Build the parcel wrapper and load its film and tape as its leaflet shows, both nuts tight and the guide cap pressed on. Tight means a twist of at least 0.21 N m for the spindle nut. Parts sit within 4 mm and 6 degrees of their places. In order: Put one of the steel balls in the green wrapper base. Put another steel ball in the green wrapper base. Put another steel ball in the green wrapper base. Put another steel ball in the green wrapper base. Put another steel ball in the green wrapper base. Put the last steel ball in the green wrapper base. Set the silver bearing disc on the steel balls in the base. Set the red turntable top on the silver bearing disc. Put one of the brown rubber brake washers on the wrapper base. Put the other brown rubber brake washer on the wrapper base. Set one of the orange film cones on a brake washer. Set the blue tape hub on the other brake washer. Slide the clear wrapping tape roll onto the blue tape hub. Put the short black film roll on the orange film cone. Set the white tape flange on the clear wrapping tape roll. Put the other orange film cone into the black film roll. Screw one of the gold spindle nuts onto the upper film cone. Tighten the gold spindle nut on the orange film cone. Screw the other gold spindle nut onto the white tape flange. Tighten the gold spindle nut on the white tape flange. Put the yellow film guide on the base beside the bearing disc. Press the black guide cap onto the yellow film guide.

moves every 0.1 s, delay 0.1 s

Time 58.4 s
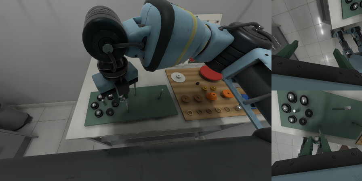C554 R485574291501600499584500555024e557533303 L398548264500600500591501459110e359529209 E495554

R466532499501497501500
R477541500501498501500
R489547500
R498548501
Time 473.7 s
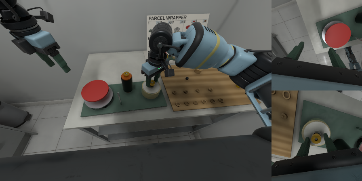C554 R524589323501600500426500432042e596547299 L428560319500600500592500460076e379525263 E495554

R499500499500469500500
R500500500500469500500
R500500500500469500500
R500500500500469500500
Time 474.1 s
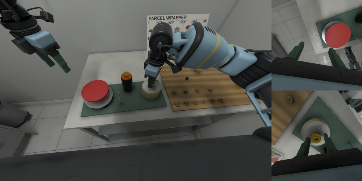C554 R524589323501600500464500407042e596547299 L428560319500600500592500460076e379525263 E495554

R500500500500469500500
R501500500500469500500
R501500501500469500500
R500500501500476500500
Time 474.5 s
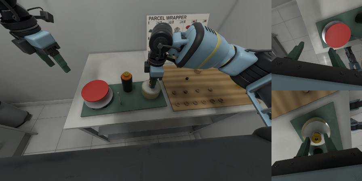C554 R524589323501600500510500401042e596546299 L428560319500600500592500460076e379525263 E495554

hold
hold
R500500499500500500500
hold
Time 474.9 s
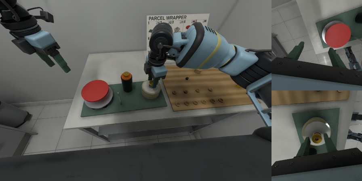C554 R524589324501600501525500403042e596546299 L428560319500600500592500460076e379525263 E495554

R500500500
hold
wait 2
R500500500500500500493
hold
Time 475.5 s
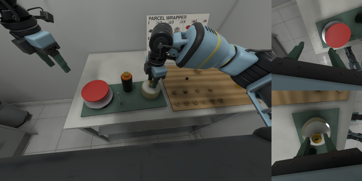C554 R524589323501600501526500403036e596546299 L428560319500600500592500460076e379525263 E495554

R500500500500500500493
hold
R500500500500500500493
hold
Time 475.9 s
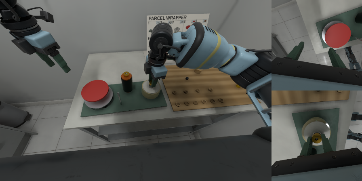C554 R524589323501600501526500403027e596546299 L428560319500600500592500460076e379526263 E495554

hold
hold
R500500500500500500493
R500500500500500500504
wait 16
R500500500500504500500
R500500500500510500500
R500500500500514500500
